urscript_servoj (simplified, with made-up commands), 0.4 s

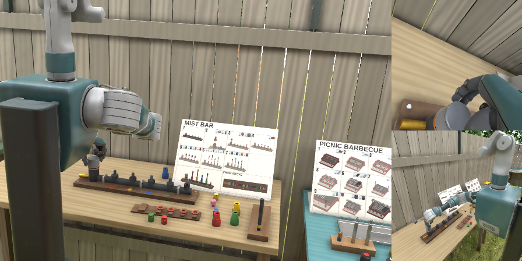R joints 67 -3 -92 80 32 -97 106, 524 162 109, 0 0 -100, 93 -38 0, 56, tips 15 11 124, 24 82 126, 6 82 126, -10 40 66, -21 39 60. Torso joints 821. Base. Camera -869 -568 745, 93 20 -30, 22 -97 5
servoj([1.1653, -0.0535, -1.6040, 1.4030, 0.5502, -1.6880, 1.8521])
rq_move(106)
set_thumb([0.015, 0.011, 0.124])
set_index([0.024, 0.082, 0.126])
set_middle([0.006, 0.082, 0.126])
set_ring([-0.010, 0.040, 0.066])
set_little([-0.021, 0.039, 0.060])
set_torso([0.821])
set_base([0.000, 0.000, 0.0000])

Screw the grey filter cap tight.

servoj([1.2577, 0.1594, -1.7006, 1.5924, 0.6226, -1.1760, 1.3130])
set_index([0.024, 0.083, 0.126])
set_little([-0.021, 0.039, 0.059])
